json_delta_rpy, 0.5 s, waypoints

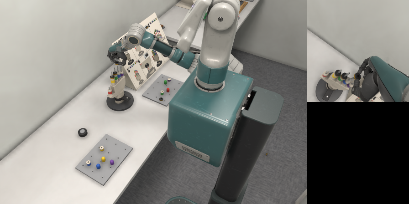R 594 -292 1008, 3 -1 -100, 100 -2 3, 8, tips 18 31 106, 18 62 108, 6 45 64, -10 42 57, -22 41 52. Base. Camera -84 523 1809, 35 -60 -71, -86 -50 0

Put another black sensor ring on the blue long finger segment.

{"arm": {"position": {"x": 0.0, "y": 1.4, "z": -7.5}, "grip": 0.03, "thumb": {"thumb_x": -0.7, "thumb_y": 2.2, "thumb_z": -0.5}, "index": {"index_x": 0.4, "index_y": -4.0, "index_z": -1.6}, "middle": {"middle_x": 0.0, "middle_y": 0.0, "middle_z": -0.1}, "ring": {"ring_x": -0.2, "ring_y": 0.2, "ring_z": -0.1}, "little": {"little_x": 0.6, "little_y": -0.8, "little_z": 0.5}}, "base": {"forward": -0.7, "left": -0.4, "turn_left": -0.1}}
